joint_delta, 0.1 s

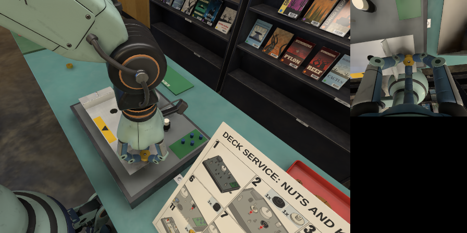R joints 20 -11 135 6 46 109, 258 -93 909, 0 0 -100, -68 -73 0, 20, tips 0 -19 145, 16 9 145, -15 9 145. Torso joints 155. Base. Camera 138 -286 1295, 49 45 -75, 72 -69 6

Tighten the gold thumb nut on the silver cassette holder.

R498500500499499722485t500505498i493497497m508494496 B500500500
